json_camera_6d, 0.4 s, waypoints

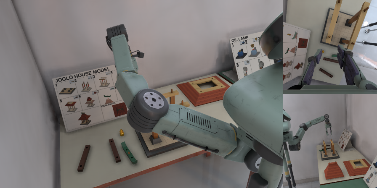R -32 -32 966, 23 77 59, 55 40 -73, 46. Base. Camera 768, -10 -84 -53
{"arm": {"position": [-0.032, -0.032, 0.966], "rotation": [0.801, -0.497, 0.333, 0.552, 0.398, -0.733], "gripper": 0.046}, "base": [0.000, 0.000, 0.000]}

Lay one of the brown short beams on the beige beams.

{"arm": {"position": [-0.139, 0.068, 0.958], "rotation": [0.484, -0.575, 0.660, 0.864, 0.192, -0.466], "gripper": 0.046}, "base": [0.000, 0.000, 0.000]}
